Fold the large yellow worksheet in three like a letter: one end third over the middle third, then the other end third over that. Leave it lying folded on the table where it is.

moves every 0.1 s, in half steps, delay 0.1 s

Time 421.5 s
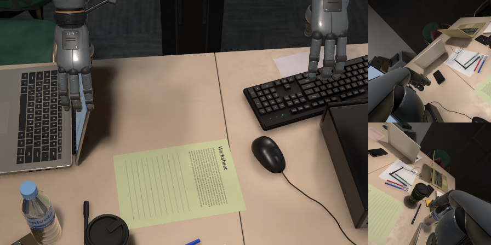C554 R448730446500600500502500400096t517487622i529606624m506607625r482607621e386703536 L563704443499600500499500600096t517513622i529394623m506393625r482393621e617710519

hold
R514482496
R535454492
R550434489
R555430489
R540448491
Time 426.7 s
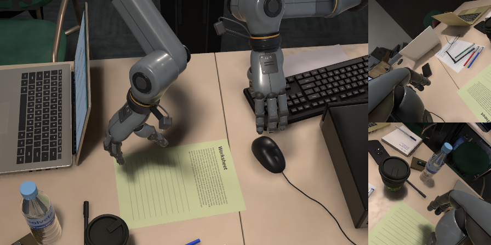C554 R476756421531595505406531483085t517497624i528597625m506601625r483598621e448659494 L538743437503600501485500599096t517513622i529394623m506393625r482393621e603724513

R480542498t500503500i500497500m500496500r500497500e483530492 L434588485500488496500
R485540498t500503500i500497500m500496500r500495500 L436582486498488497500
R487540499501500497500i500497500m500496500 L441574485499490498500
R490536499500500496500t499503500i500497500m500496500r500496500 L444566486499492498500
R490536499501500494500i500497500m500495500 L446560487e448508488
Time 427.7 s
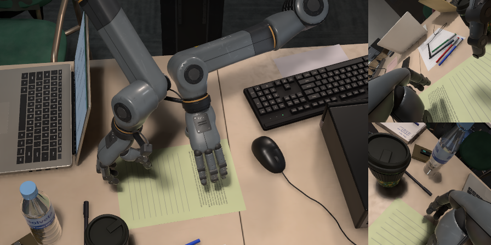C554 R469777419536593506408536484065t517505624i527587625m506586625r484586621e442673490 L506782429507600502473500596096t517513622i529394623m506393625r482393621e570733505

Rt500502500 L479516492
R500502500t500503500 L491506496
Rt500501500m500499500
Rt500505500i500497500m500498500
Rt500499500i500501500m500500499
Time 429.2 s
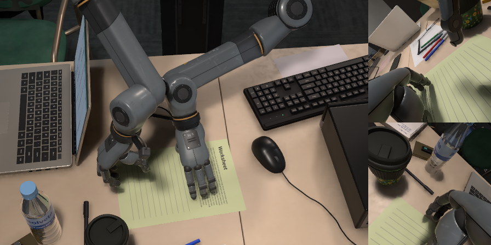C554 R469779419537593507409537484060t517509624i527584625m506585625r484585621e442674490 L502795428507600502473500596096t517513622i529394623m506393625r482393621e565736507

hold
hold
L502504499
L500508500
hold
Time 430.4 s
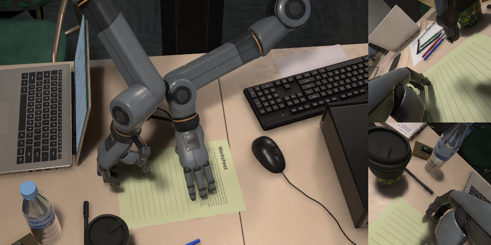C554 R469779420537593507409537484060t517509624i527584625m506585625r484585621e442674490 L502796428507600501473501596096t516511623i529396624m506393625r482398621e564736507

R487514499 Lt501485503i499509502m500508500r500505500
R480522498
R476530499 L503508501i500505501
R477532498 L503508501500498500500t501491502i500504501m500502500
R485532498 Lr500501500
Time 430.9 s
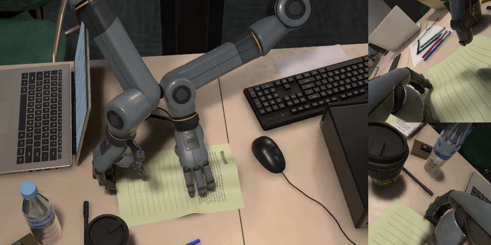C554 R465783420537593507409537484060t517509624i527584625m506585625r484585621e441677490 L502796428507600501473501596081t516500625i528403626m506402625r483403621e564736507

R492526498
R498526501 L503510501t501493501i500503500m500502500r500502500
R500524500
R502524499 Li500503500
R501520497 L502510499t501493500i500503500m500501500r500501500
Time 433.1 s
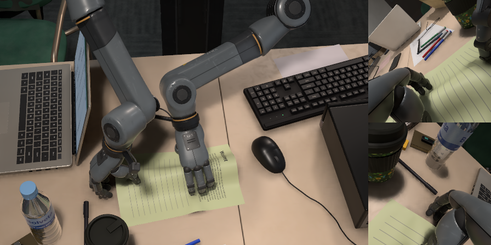C554 R463793419536593506408537484059t517509624i527583625m506585624r484585621e442685489 L502796428507600501472501596074t516497624i528407625m506407625r484411621e564736507

R508506502i500505500 Lt501502499
R515502502
R523502502 Lr500501500
R528504503 Lt501500500i500501500m500501500r500502500
R535504506 Lm500502500r500502500
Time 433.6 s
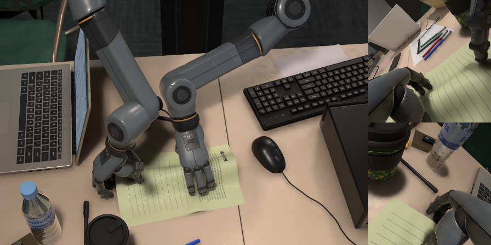C554 R465793420536593506408537484061t517509624i527588625m506585625r484585621e443685489 L502796428507600501472501596075t516498623i528407625m506407625r484411621e564736507

R539504506i500499500 Li500502500
R528504503i500500501r500498500 Lr500501500
R513504501t500504500i500496501m500498500r500495500 Lr500501500
Rt500510499i500493500m500497500 Lm500501500
Rt500512499i499492499m500496499 Lt500499500
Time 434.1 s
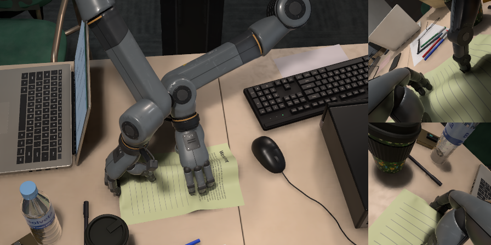C554 R472792421536593506408536484061t517509624i527588625m506585625r484583621e445685489 L502796428507600501472501596073t516498623i528408625m506408625r484414621e564736507

Rt500510499i499493499m500495499r500496500
Ri500494500m500494500r501494500 Lm500501500
Rt500501500m500495500r501493500 Li500501500r500501500
Ri500497500m500496500r501494500
Ri500498500m500496500r500495500
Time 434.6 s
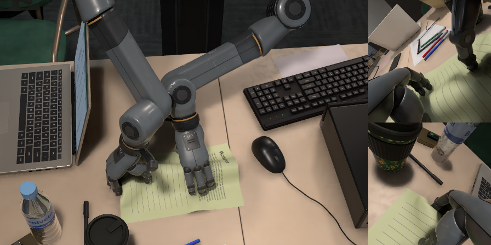C554 R472793421537593507409537484039t517522623i526577625m506577624r485575621e445685489 L502796428507600501472501596073t516498623i528408625m506408625r484414621e564737508

Rr500496500 Lm500502500
Ri500499500r500497500
Rr500497500
Ri500499500m500499500 Li500501500
hold
R497502499t500497500i500501500m500502501r500503500 Lt501500501i500499501m500499500r500497500
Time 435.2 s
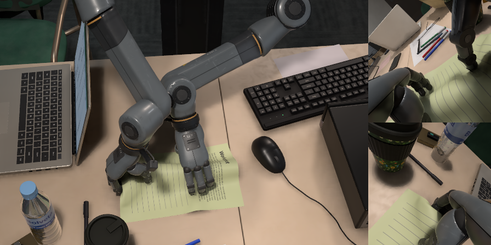C554 R472793421537593507409537484036t517521623i526575625m506572624r485569621e445685489 L502796428507600501472501596073t516498623i528409624m506409625r484415621e564736508

Rr500505500 Lt501501500i500499500r500495500
R496502500t500494500i500505500m500507500r499510500 Lt501507500i501493500m500492500r499488500
R496500500t500498500i500501500m500503500r499506500 Lt501504500i500497500m500496500r499493500
R496500500 L501508502499502498500t501510500i501493500m500491500r499491500
R496500500t500503500i500497500m500497500r500497500 Lt501506500i500498500m500495500r500497500
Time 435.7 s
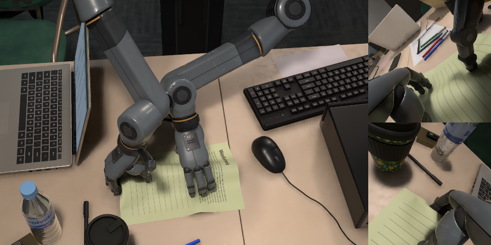C554 R471793421537593507409537484045t517516623i526578625m506578625r485577621e445685489 L502796428507600501472501596082t516502624i528403625m506404625r483404621e564736507

R496500500t500504500i500499500m500499500r501494500 L501502502t501511497i501493499m500490499r499493500e505496497
R496500500t500509499i500496499m500498499 L501496502t502507498m500496500r500496500
R497500499t501513498i499493499m500497499r500496500 L500480500t502509497i501493498m500496500r499494500
R496500500t501512498m500496499 L501464502t501500500i500499500m500501500r500498500
Rt501508499i500495500m500496500r500498500 L503464505504504502500t499499500i500499500m500499500r500497500
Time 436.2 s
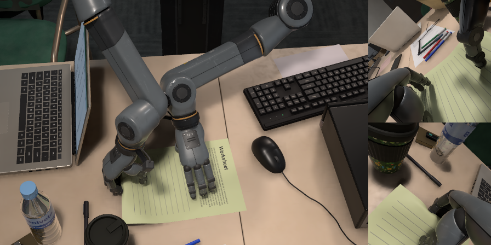C554 R470793421537593507409537484028t518528622i526571624m506574624r485571621e444685489 L502793428507600500473502596096t518515621i529394623m506394625r482395621e565736507

R497500502t499494502i500501501m500500501r500497500 L510474512507508503500t499498501r500498500
R494500502t499496502i500498501m500497501r500496500 L527484535510512505500
R493498500t499499502i500497501m500496501r500495500 L544490557512516507500m500499500
R494496502i500495500m500495500r500496500 L556494573514518508500e594510535
R494496502t500504500i499494500m500495500r500495500 L559494578514518508500e594504540
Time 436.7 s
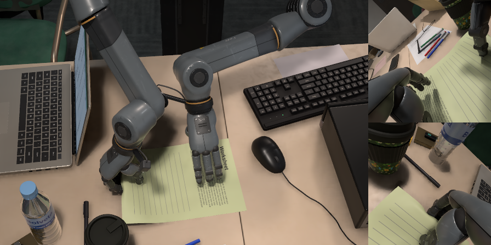C554 R468793421537593507409537484023t517528624i525567625m506569625r486566621e443684489 L509788438503600507483494598096t517513622i529394623m506393625r482393621e577737509

R493498500t500504500i499494500m500494500r500496500 L550496568514518508500
R493500500t500505500i499494500m500495500r500494500 L536500548516516506500
R494500499t500505500m500494500 L518506524511510502500
R496500500t500505500i499495500m500494500r500495500 L504514507
R496498500t500505500i499494500m500494500r501494500 L498524501
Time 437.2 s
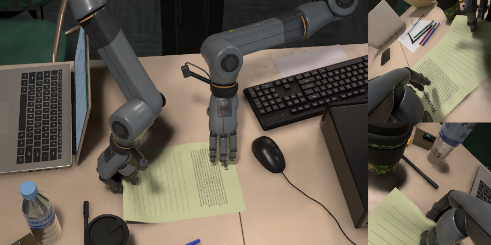C554 R467792421537593507409537484008t517535624i525559625m506560625r486558621e442684489 L518788451500599517497483598096t517513622i529394623m506393625r482393621e594737518

Rt500505500i499493500m500494500r501494500 L500530500
Rt500506499i499493499m500494499r501494500 L501528502
Rt500506499i499493498m500494499r501494499 L501522502
Rt500507500m500494500 L500512500
R500500500t500503499i500497499m500495500
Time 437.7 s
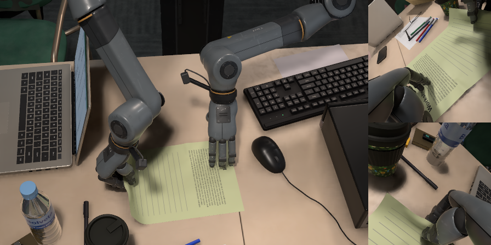C554 R466792421537593507409537484000t517539624i524552625m506551625r487549621e441683489 L518793451500599517496483599096t517513622i529394623m506394624r482393621e593739519

R507492500499500503500t501508497i499494498m500498499r500499500
R514478500498500508500t502514495i499490496m500496497e502490499
R523464502499500510500t502519494i499489496m500496498e506480501
R528458503499500510500m500495498
R531460504499500510500 L501508502m500498500
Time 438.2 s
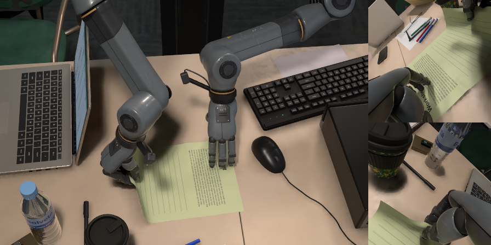C554 R470786422532595505407532484000t516540625i524551625m506550625r487547621e442681489 L518793451500599516496484599096t517513622i529394623m506394624r482393621e593739519

R533466503499500510500 Lm500498501
R534476505499500510500
R537480505499500513500
R538484504499500513500
R538488504498500511500 Lm500497500
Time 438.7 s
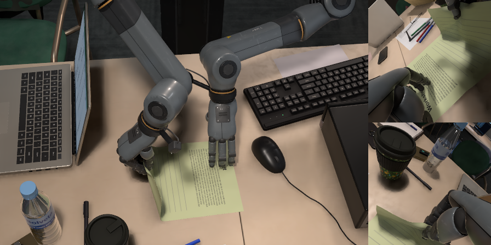C554 R479778424520598504404520483000t516539625i524551625m506550625r487547621e451676489 L518793451500599516496484599096t517513622i529394623m506394625r482393621e593739519

R524492501500500507500
hold
R499502498500500500500
hold
hold
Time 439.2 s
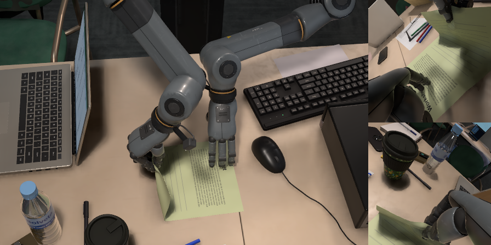C554 R482777424517599503403517483000t516539625i524551625m506550625r487547621e454676489 L518793451500599516496484599096t517513622i529394623m506393625r482393621e593739519

hold
Lm500497500
hold
R501504497
hold
hold
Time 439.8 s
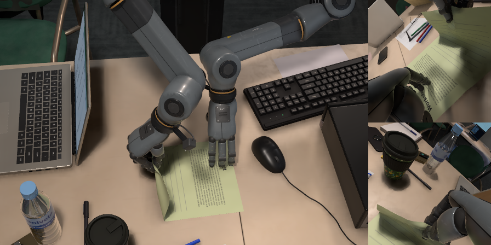C554 R482777424517598503403517483000t516539625i524551625m506550625r487547621e454676489 L518793451500599516496484599096t517513622i529394623m506393625r482393621e593739519

Lm500497499
hold
hold
Lm500497500
hold
hold
hold
Lm500498501
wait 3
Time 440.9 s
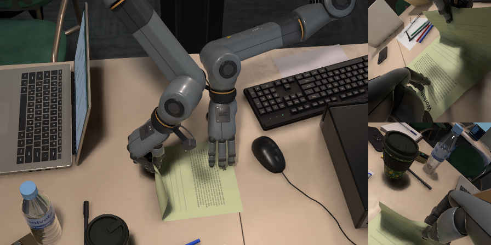C554 R482777424517598503403517483000t516539625i524551625m506550625r487547621e454676489 L518793451500599516496484599096t517513622i529394623m506393625r482393621e593739519

hold
hold
hold
hold
hold
Lm500498500
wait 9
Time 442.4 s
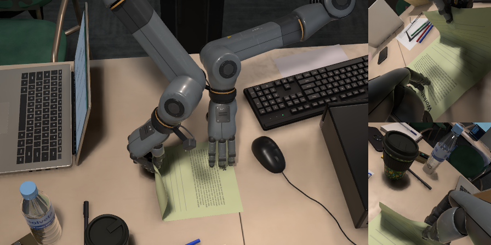C554 R482777424517598503403517483000t516539625i524551625m506550625r487547621e454676489 L518793451500599516496484599096t517513622i529394623m506393625r482393621e593739519

hold
hold
Lm500499499
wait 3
Lm500499501
hold
hold
Lm500499501
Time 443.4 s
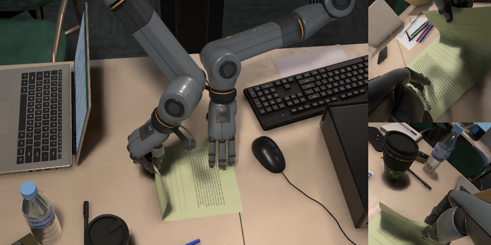C554 R482777424517598503403517483000t516539625i524551625m506550625r487547621e454676489 L518793451500599516496484599096t517513622i529394623m506393624r482393621e593739519

hold
hold
hold
hold
hold
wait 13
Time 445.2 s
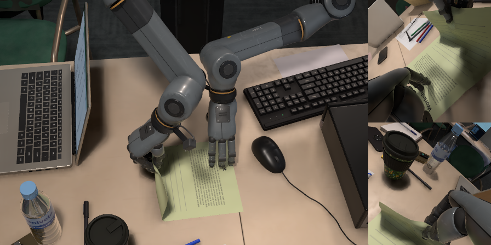C554 R482777424517598503403517483000t516539625i524551625m506550625r487547621e454676489 L518793451500599516496484599096t517513622i529394623m506393625r482393621e593739519

hold
hold
hold
hold
hold
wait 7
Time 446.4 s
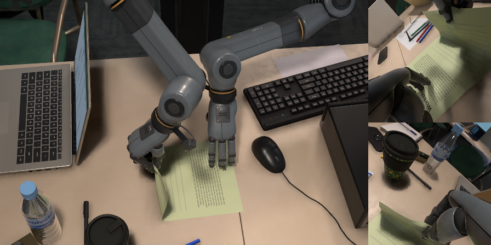C554 R482777424517598503403517483000t516539625i524551625m506550625r487547621e454676489 L518793451500599516496484599096t517513622i529394623m506393625r482393621e593739519

hold
hold
hold
hold
hold
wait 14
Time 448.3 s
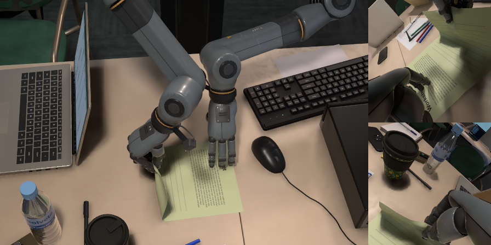C554 R482777424517598503403517483000t516539625i524551625m506550625r487547621e454676489 L518793451500599516496484599096t517513622i529394623m506393625r482393621e593739519

hold
hold
hold
hold
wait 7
R525512506500502500500e521508499
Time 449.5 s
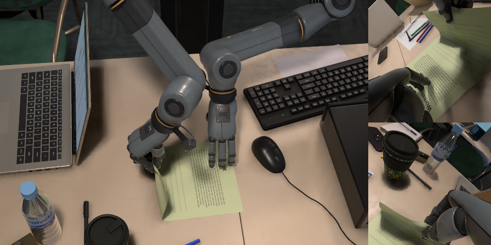C554 R482777424517598503403517483000t516539625i524551625m506550625r487547621e454676489 L518793451500599516496484599096t517513622i529394623m506393625r482393621e593739519

R548524512502504499500e537520498
R554528513501504497500e536526496
R546526509501504497500e531524500
R533526507501504497500t502513495i499493497m500498498r500502500
R524524504501502497500t502508498i500497499m500500499r500503500
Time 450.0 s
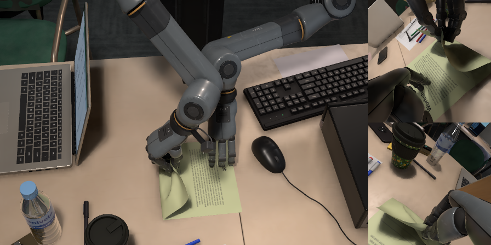C554 R494784427519598503403519487000t516539625i524550625m506550625r487548621e462682489 L518793451500599516497484599096t517513622i529394623m506393625r482393621e593739519

R517524501501500494500t501498499i501508501m500507500r499510501
R513522501500500493500t501503499i500502500m500502500r500504500
R509522499500500493500t501498498i501510500m500507500r499506500
R507526500500500493500t501501499i501506499m500501500r500500499
R504530500501500494500t501495499i501511497m500506500r499506500
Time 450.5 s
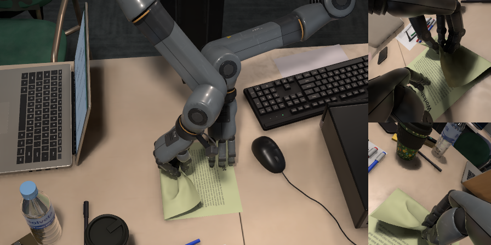C554 R497789428524597503404524487001t516538624i524555625m506556625r487555621e463686489 L518793451500599516496484599096t517513622i529394623m506393625r482393621e593739519

R504530500501500494500t500497500i500505499m500502500r500503500
R504528500501500494500t500493500i501506500m500507500r499507500
R504522500501500494500i500504502m500504500
R504512500500500496500t500491501i501510502m500509500r499509500 Lm500499500
R504506500t500497500i501507502m500503500r500503500
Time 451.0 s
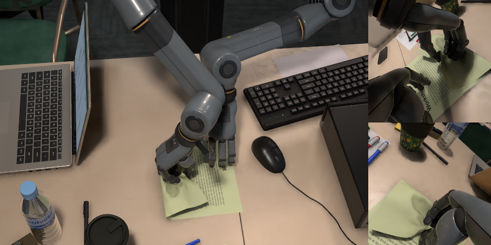C554 R499795428528596504405529487014t517531623i525561623m506562625r486563620e463691489 L518793451500599516497484599096t517513622i529394623m506393625r482393621e593739519

R504504500501500497500t500493500i501514501m500507500r499506500
R504504500t500493500i502517501m500509500r499507500
R503504498501500497500i502517501
Ri501515501m500506500
R496506498i501514501m500504500
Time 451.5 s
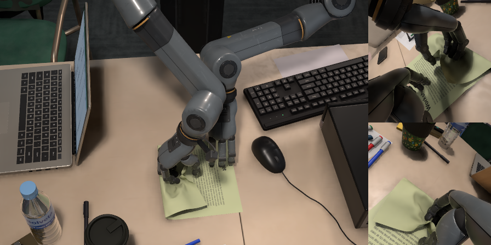C554 R501794428530595504406531487034t517522624i526571624m506573624r485573621e463691489 L518793451500599516497484599096t517513622i529394623m506392624r482393621e593739519

Rt500499500
Rm500502501
Rm500501501 Lm500501501
hold
Ri501510502
Rm500500501
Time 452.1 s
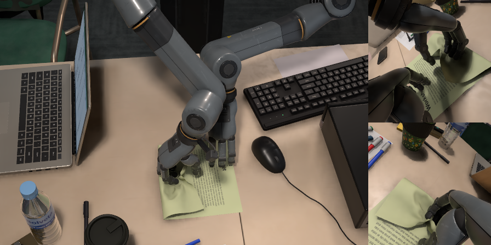C554 R501794428531595503406531487037t517521624i526574624m506575624r485573621e463691489 L518793451500599516497484599096t517513622i529394623m506392625r482393621e593739519

hold
hold
Ri501510501
Rm500499500 Lm500502500
Ri501510501
hold
Ri501510501 Lm500502501
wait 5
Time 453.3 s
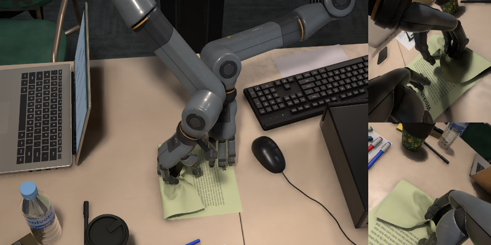C554 R501794428530595503406531487036t517521624i526573625m506573625r485573621e463690489 L518793451500599516497484599096t517513622i529394623m506392624r482393621e593739519

hold
hold
hold
Lm500503502
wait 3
Ri501509501
hold
Lm500502500
hold
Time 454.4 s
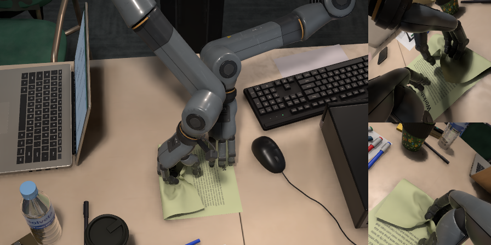C554 R501794428530595503406531487036t517521624i526573625m506573625r485573621e463690489 L518793451500599515497485599096t517513622i529394623m506393625r482393621e593739519

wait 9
Ri501510500 Lm500503501
hold
hold
hold
hold
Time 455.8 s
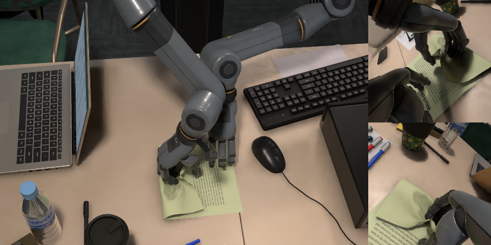C554 R501794428530595503406531487036t517521624i526573624m506573624r485573621e463691489 L518793451500599516497484599096t517513622i529394623m506393625r482393621e593739519

Ri501509501m500500499
hold
hold
Ri501509502
Rm500500501
hold
Ri501509501
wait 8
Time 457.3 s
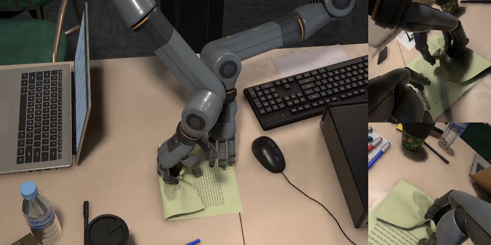C554 R500794428530595503406531487036t517521624i526573625m506573625r485573621e463690489 L518793451500599516497484599096t517513622i529394623m506393625r482393621e593739519

hold
hold
Ri501509500
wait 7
Ri501509502
hold
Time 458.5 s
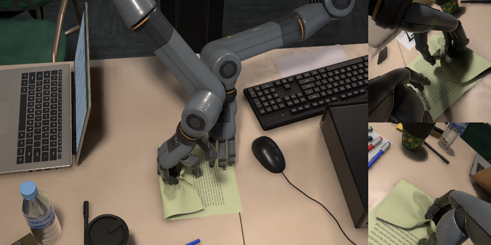C554 R500794428530595503406531487036t517521624i526573625m506573625r485573621e463690489 L518793451500599516497484599096t517513622i529394623m506393625r482393621e593739519

hold
Ri501509501
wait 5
R497498499i501509500
R497488499t500499500i501510500m500501500r500501500
R497482499
R499480498t500498500i500498500m500502500r500502500
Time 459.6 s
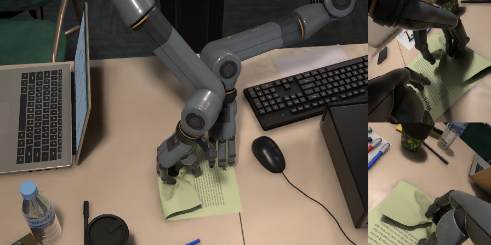C554 R500793428530595504406531487040t517520624i527580625m506573625r485574621e462689489 L518793450500599516497484599096t517513622i529394623m506394625r482393621e593739519

R497482499i499494500
R497488499i499494500
Re504492500 Lm500501501
R499500498
hold
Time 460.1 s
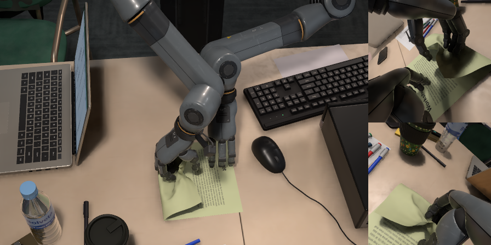C554 R499789428531595504406531487040t517519624i526576625m506575625r485575621e461686488 L518793450500599516497484599096t517513622i529394623m506394625r482393621e593739519

hold
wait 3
Lm500501500
hold
hold
L500492507506504501500
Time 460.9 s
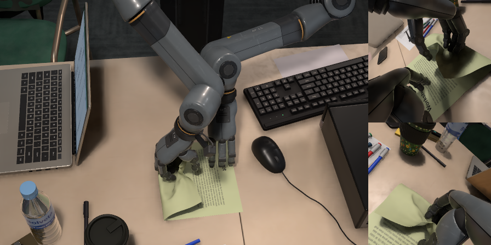C554 R499789428531595504406531487040t517519624i526576625m506575625r485575621e461686488 L518793450500599516497484599096t517513622i529394623m506393624r482393621e593739519

L499476517504508502500m500500501
L496462535
L492458558502502499500m500499500e521496510
L490456566e517496508
L484454560
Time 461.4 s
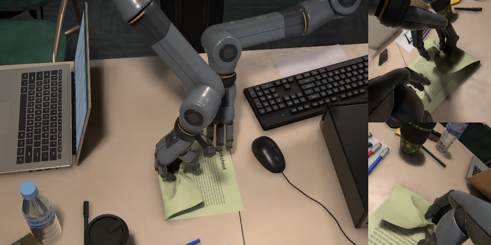C554 R499789428531595504406531487040t517519624i526576625m506575625r485575621e461686488 L517785460500599517501483599096t517513622i529394623m506393625r482393621e597738521

L475454542
L463458524
L443476503
L431496489
L448510481
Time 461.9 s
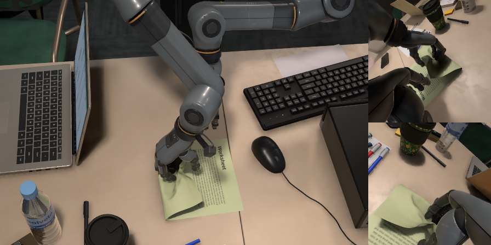C554 R499789428530595504406531487040t517519624i526576625m506575625r485575621e461686488 L507776467500598517500483598096t517513622i529394623m506393625r482393621e593739518

L471518481
L491534482
L500548486
L505550492e504506507
L505544497e507504507
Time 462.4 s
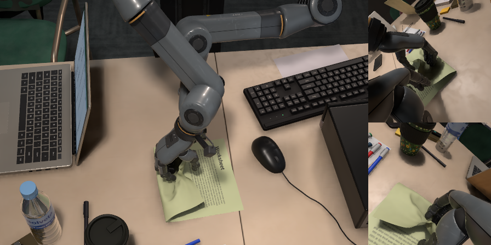C554 R500789428530595504406531487040t517519624i526576625m506575625r485575621e461686488 L501785462501598518500482598096t517513622i529394623m506393625r482393621e585740516

L507538500
L507534503
L506524506
L506516506
L505510504
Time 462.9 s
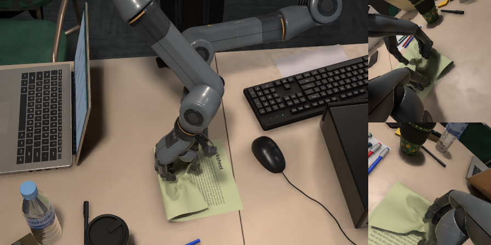C554 R499789428531595504406531487040t517519624i526576625m506575625r485575621e461686488 L503793463500599517501483599096t517513622i529394623m506393625r482393621e586742518

hold
L503508501503500501500
hold
Lm500501500
R501498497500498500500
